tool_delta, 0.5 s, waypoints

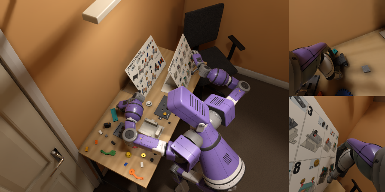R 357 1346 1307, -12 77 63, -14 -64 75, 96, tips 15 -12 123, 21 106 124, 4 106 125, -13 107 122. L -180 1478 925, -7 100 1, 99 7 -8, 15, tips 17 -26 106, 17 -67 107, 6 -45 63, -10 -43 56. Base. Camera 1495, -1 82 58, 100 2 0

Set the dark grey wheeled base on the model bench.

R500500500t500500500i500500500m500500500r500500500 L500501513500500500485t500492497i501509496m500500500r500500500
